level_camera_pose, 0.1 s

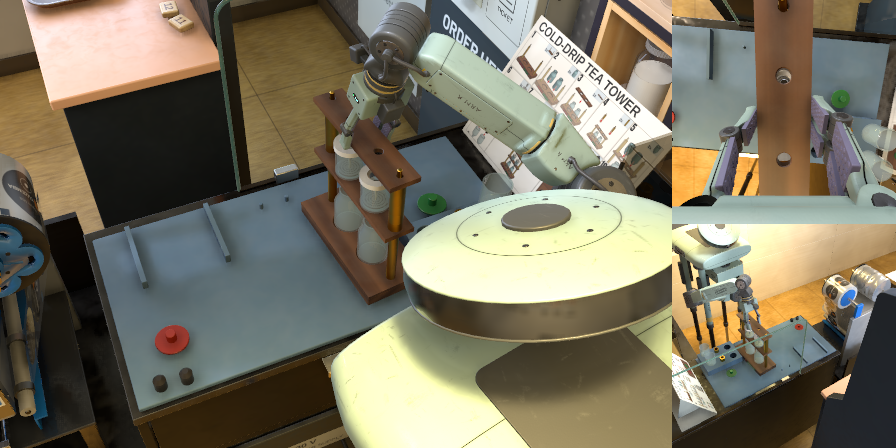R 49 816 943, -16 95 27, 88 2 47, 57. Base. Camera 1111, 0 74 67, 100 0 0
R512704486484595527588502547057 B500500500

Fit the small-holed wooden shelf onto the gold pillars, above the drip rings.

R513704486484595527588502547072
